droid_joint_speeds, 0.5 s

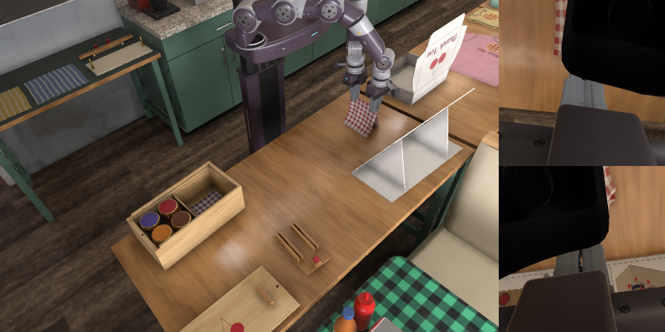R joints -32 76 -5 68 1 42 -149, 493 84 123, -3 0 -100, 1 100 0, 8. L joints -19 33 44 95 -38 3 56, 388 85 124, 10 0 -100, 0 -100 0, 3. Torso joints 854. Base. Camera 1223 -981 1092, -60 36 -71, 60 79 -10

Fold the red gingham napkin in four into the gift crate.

[0.05, -0.35, 0.05, 0.34, 0.01, -0.05, 0.14, 0.92, -0.06, 0.18, -0.87, 0.70, 0.21, -0.01, -0.36, 1.00, 0.000, 0.000, 0.000, 0.000]
